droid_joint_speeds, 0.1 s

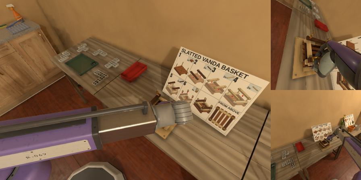R joints 43 79 143 37 -82 -96, 559 -330 880, -1 0 -100, 69 73 0, 0, tips 17 37 104, 19 58 104, 7 36 87, -9 31 79, -19 32 71. Torso joints 697. Base. Camera 228 -480 1485, 51 45 -73, 54 -83 -14

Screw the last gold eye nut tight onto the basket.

[-0.10, -0.09, -0.235, -0.29, 1.41, 1.93, 1.00, 0.000, 0.000, 0.000, 0.000, 0.000, 0.000, 0.000, 0.000, 0.000, 0.000, 0.000, 0.000, 0.000, 0.000, 0.000, 0.000, 0.000, 0.000, 0.00]
